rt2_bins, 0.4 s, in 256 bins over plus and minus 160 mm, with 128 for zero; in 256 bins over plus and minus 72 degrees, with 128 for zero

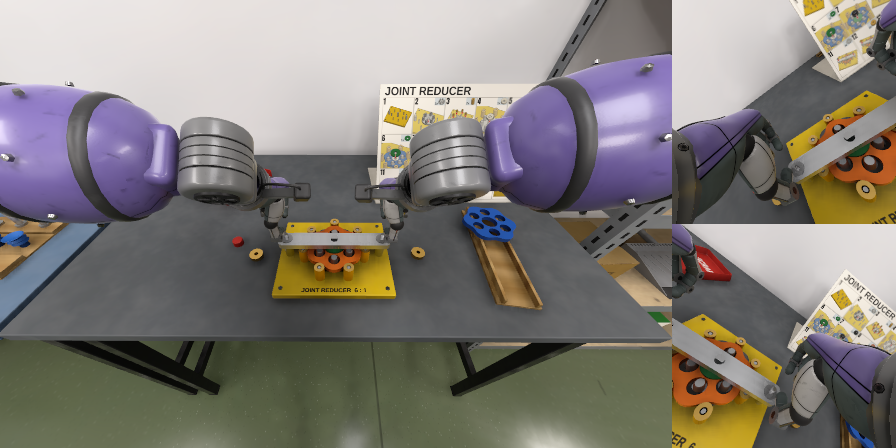R 488 -98 101, 0 0 -100, 100 0 0, 18, tips 17 23 107, 17 69 108, 6 43 74, -10 40 66. L 491 105 101, 0 0 -100, -100 0 0, 18, tips 17 -23 107, 17 -69 108, 6 -44 75, -10 -40 66. Base. Head 0 45. Camera 183 0 414, 71 0 -71, 0 -100 0

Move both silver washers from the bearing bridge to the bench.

0 128 128 128 128 128 128 216 128 129 128 128 127 128 128 129 128 128 127 128 128 128 128 128 128 128 218 128 125 127 129 131 127 128 127 125 128 128 126 128 128 128 128 128
